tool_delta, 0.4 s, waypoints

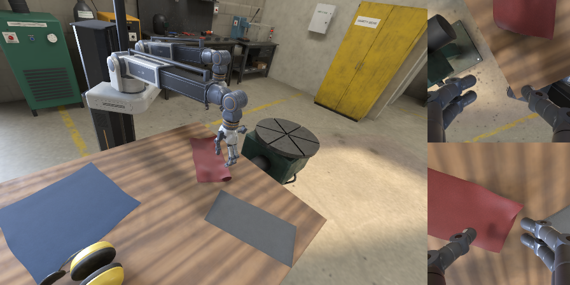R 112 510 592, 1 100 -2, 54 -3 -84, 58, tips 0 -38 146, 12 37 147, -12 37 147. L 70 462 928, 2 100 -3, -98 1 -18, 59, tips 0 39 146, 12 -37 147, -12 -37 147. Camera 609, 8 60 80, 99 -14 0

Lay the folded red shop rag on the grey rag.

R481487493500499547501t500499500i500501500m500501500 L460515473498497500501t500501500i500500500m500500500
